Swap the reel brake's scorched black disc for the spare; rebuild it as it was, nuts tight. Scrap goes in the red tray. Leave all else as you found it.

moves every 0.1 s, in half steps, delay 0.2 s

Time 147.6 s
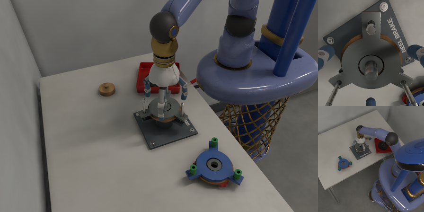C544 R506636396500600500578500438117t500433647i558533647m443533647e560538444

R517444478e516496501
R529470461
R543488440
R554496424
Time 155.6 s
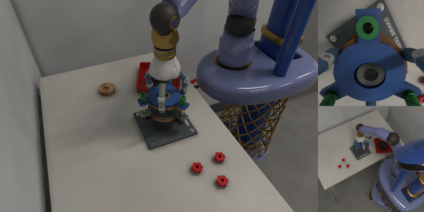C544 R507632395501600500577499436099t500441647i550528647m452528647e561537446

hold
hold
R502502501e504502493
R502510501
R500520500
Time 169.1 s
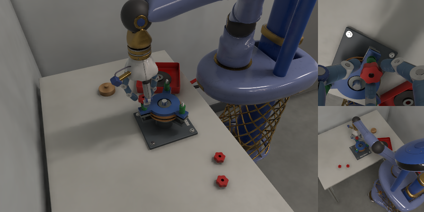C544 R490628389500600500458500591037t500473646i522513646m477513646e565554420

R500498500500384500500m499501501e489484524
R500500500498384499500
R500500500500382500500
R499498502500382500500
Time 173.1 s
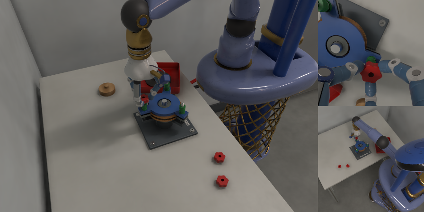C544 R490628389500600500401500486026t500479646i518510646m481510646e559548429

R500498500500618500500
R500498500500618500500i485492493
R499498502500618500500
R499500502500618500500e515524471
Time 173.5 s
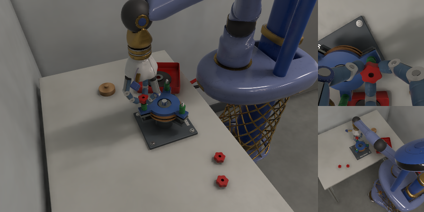C544 R490628389500600500427500568026t500480646i517511646m481510646e563551424

R500498500500618500500
R502498501502616501500
R499498502500604500500
R500498500500586500500
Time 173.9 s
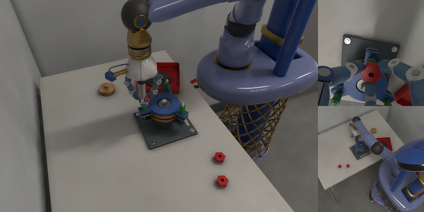C544 R490628389500600500507500600026t500480646i518510646m481511646e566555418

R502498501500552500500
hold
hold
hold
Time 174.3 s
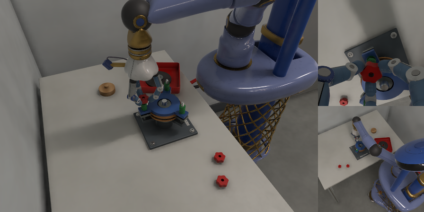C544 R490628390500600500556500583026t500480646i518510646m481510646e567559415

Rt500506497i492496496m508495496
Rt500501500i499500500m501500500
R500498500t500499500i501500500m499500500
R500498500500494500500t500499500i501501500m498501500e499504496
R500500500500464500500t500498500i501501500m498501500e498498501
R500500500500428500500t500498500i502501500m498501500
R499498502500402500500t500494500i505503500m496502500
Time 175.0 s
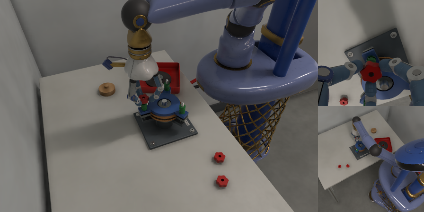C544 R490627390500600500555500584030t500477647i520511647m479512647e568559415

R500498500500390500500m497502500
R500500500500384500500e489480524
R499500502500382500500m499501500
R502500501500382500500
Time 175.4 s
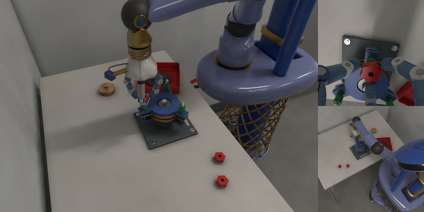C544 R490627389500600500490500599039t500472647i524514647m476513647e565555419

R500498500500384500500
R500498500500384500500e487484521
R500498500500382500500
R500500500500382500500
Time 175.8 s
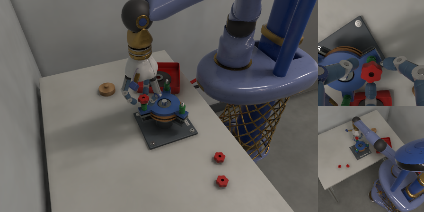C544 R490628389500600500416500554042t500471647i525515647m475514647e562550424

R498500501500384500500
R499500502501384498500e486492519
R500500500501382498500
R500498500500382500500
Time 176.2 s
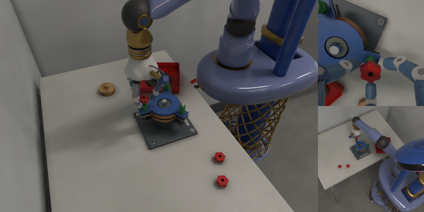C544 R490627389499600500405499469042t500471647i525515647m475514647e559547430

R500498500500382500500
R500500500500384500500
R500500500500384500500e487494515
R499498502500382500500
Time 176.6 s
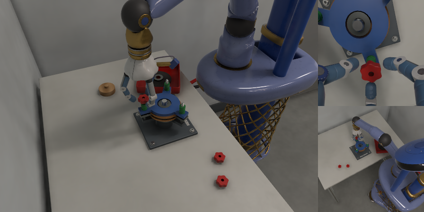C544 R490627389500600500465500406042t500471647i525515647m475514647e555545434

R500498500500382500500
R500500500500384500500
R500500500500384500500
R502500501500382500500e490498512
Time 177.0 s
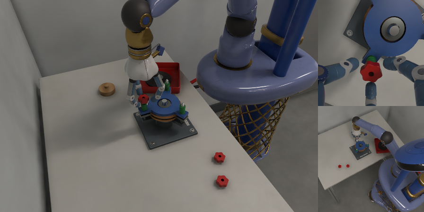C544 R490627390500600500551500414042t500471647i525515647m475514647e552544438

R500500500500384500500t500503500i497498500m502499500
R500500500500396500500t500509500i492495500m507496500
R499498502500412500500t500502499i497498499m502499499
R502498501500448500500t500506498i492495497m508495497
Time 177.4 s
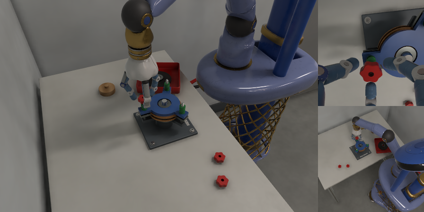C544 R490628389500600500599500486041t500472647i525514647m475514647e550543441

Rt500504500i496498500m503498500
R500500500500498500500t500503501i501501501
R500500500500506500500t500501499i497499498m502499499
R500502500500538500500t500505497i490494495m509495496
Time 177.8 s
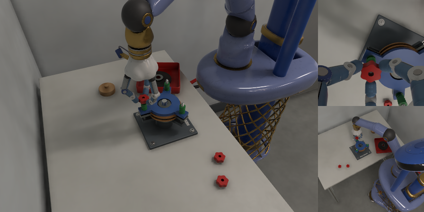C544 R490627390500600500596500527029t500478646i520511646m480511646e548543443

R499502502500574500500t500509495i485492492m513493493
R500500500500598500500t500507497i488494495m510494495e513502483
R500500500500610500500t500508496i487494494m511493494
R500500500500616500500t500509496i485494493m513492493
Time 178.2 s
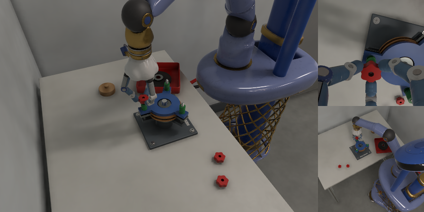C544 R490627390500600500600500499027t500479646i519510646m482511646e549543442

R500500500500618500500i484494493
R500500500500618500500e517506480
R500498500500618500500
R500498500500618500500
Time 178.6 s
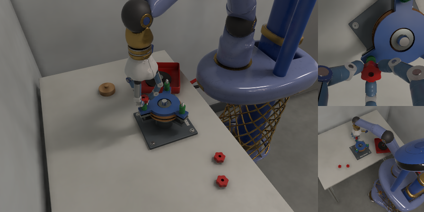C544 R490628389500600500565500424026t500479645i519509646m482510645e552544439

R500500500500618500500
R500500500500618500500
R499498502500618500500e517508478
R499498502500618500500
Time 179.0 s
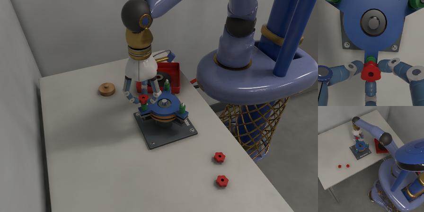C544 R490628389500600500480500402026t500479645i519509646m482510645e555545435

R500500500500616500500
R500500500500616500500
R500500500500618500500e518512476
R500500500500618500500
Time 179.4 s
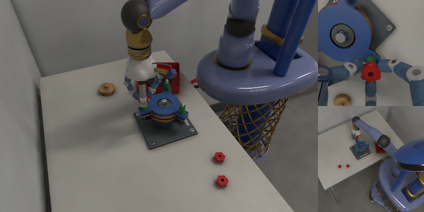C544 R490628389500600500411500454026t500479645i519509646m482510645e558547430

R500498500500618500500
R500500500500616500500e518518474
R500500500500616500500
R500500500502618501500
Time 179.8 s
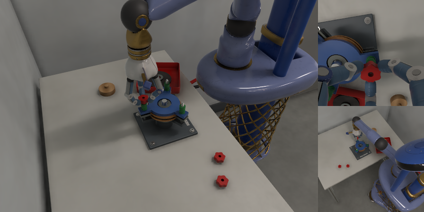C544 R490628389500600500409500540026t500479645i518510646m481510645e561550425

R500500500502618501500
R500500500500618500500e516524474
R500500500500616500500
R500500500500604500500
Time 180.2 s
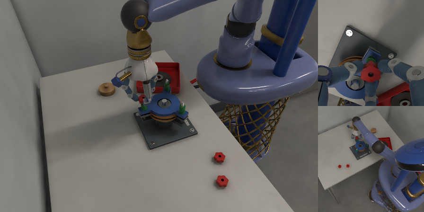C544 R490628390500600500474500597026t500479645i518510646m481510645e565554420

R500500500500586500500
R500498500500552500500
hold
hold
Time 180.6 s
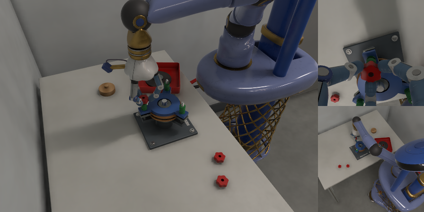C544 R490628390500600500549500587026t500479645i518510646m481510645e567558415

Ri484495493m515493493
Rt500507498i488496495m511495495
Rt500502499i496498498m504498498
Rt500499500i501500500m499500500
R500500500t500498500m499500500
R500500500500494500500t500498500i501501500m499501500
R500500500500464500500t500498500i502501500m498501500
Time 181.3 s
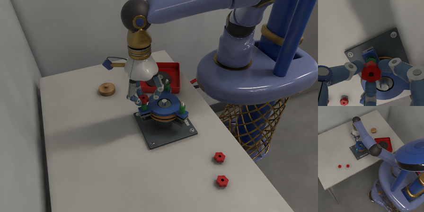C544 R490628390500600500556500583028t500478645i520510646m480511646e567559415

R500500500500428500500t500497500i503502500m497502500e497488511
R499500502500402500500t500498500m498501500
R500500500500390500500t500498500i503502500m498501500
R499498502500384500500t500498500m498501500
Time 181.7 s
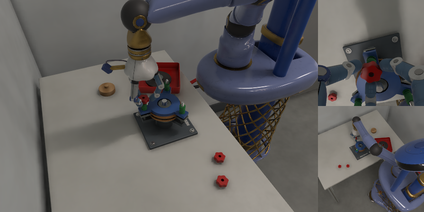C544 R490628390500600500531500595034t500476646i522512646m478512646e567557416

R499498502500382500500t500497501m498501501e491480524
R500498500500382500500m499501501
R501500498500384500500
R500500500500384500500i501501500m500501500
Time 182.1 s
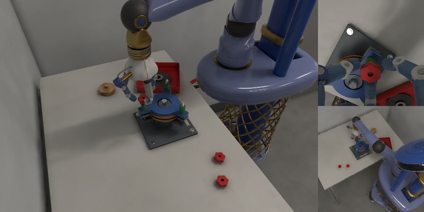C544 R490628390500600500447500585039t500473646i524513646m476513646e564553421

R500498500498382499500e487484523
R500498500498382499500
R499500502500384500500
R499500502500384500500
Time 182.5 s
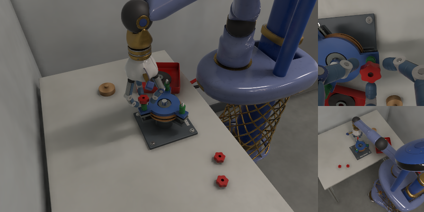C544 R490628389500600500401500512042t500472646i525514646m475514647e561549427

R500500500500382500500
R500498500500382500500e489494515
R500498500500384500500
R500500500500384500500
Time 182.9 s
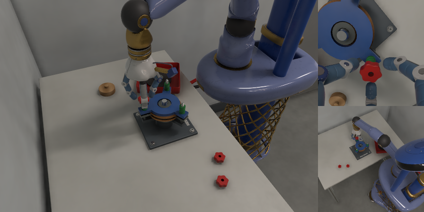C544 R490628389500600500428500430042t500471646i525514646m475515647e557546432

R500500500500382500500
R500500500500382500500
R500498500500384500500
R500498500500384500500e490496514
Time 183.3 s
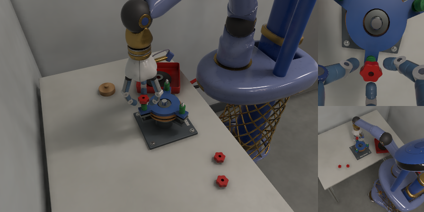C544 R490628389500600500509500400042t500471646i525514646m475515647e554545436

R500500500500382500500
R500500500500382500500
R499500502500386500500t500503500i498499500m502498500
R500500500500396500500t500508500i493496500m507496500
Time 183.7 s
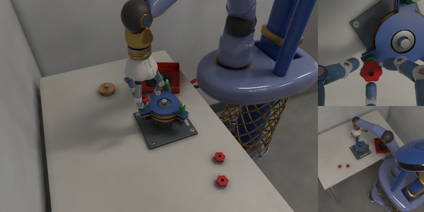C544 R490628389500600500583500445042t500471646i525514646m475515647e551544439

R500500500500412500500t500506500i495497500m504497500
R502498501500448500500t500504499i495497499m506497498
R502498501t500502500i500501500m502499500e505498497
Rt500501500i499499500m502499500
